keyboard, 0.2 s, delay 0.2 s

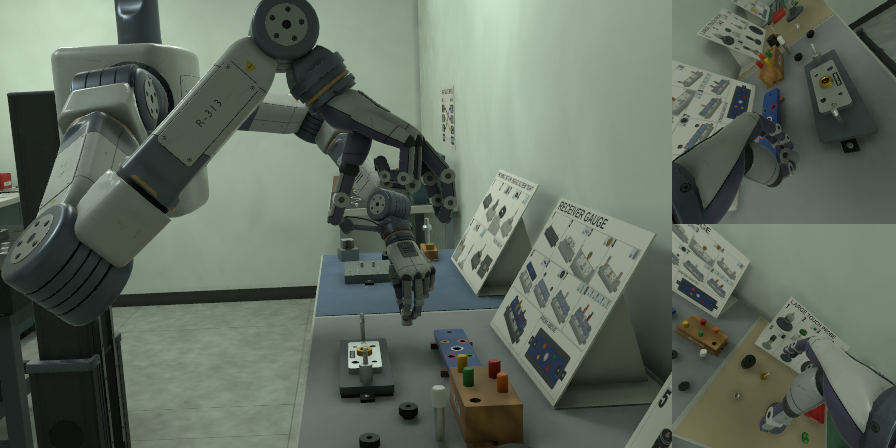R 53 120 784, 0 100 0, 100 0 -2, 96, tips 15 -12 123, 23 106 124, 6 106 125, -10 40 66, -21 39 59. L 120 410 1375, 1 100 0, -32 1 95, 14, tips 15 -30 124, 24 -60 125, 7 -59 125, -10 -41 58, -21 -40 53. Base. Camera 475, -1 16 99, 100 5 0

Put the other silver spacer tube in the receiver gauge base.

L> a22 r20 s10 x14 thumb 0 -1 0 index 0 1 0 little 0 -1 -1
